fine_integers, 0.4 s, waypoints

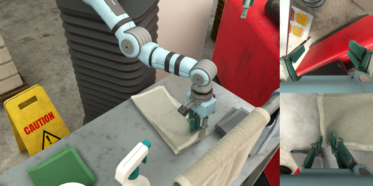R 527 -347 35, 11 -6 -99, -85 52 -12, 26. L 552 212 213, 0 0 -100, 0 100 0, 120. Camera 569 -896 714, -31 65 -70, 91 42 -1
52659,-34722,3537,-14992,26783,-1589,2606,55181,21212,21253,11,-31415,4,12000

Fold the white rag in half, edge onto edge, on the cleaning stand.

51454,-35930,9158,-14757,26440,-1616,4365,55193,21230,21247,11,-31414,5,12000
